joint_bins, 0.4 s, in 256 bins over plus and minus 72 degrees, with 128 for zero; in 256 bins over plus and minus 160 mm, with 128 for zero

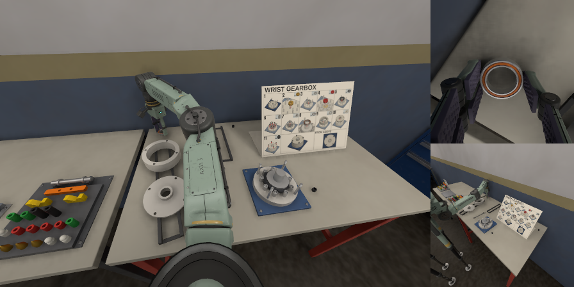R joints 8 102 -96 46 102 -94 89, 885 179 29, 0 0 -100, -77 -63 0, 46. Torso joints 611. Base. Head -8 42. Camera 239 -12 487, 73 -10 -67, -14 -99 0

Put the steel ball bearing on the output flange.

151 140 134 157 137 123 136 76 128 128 128 128 128 128
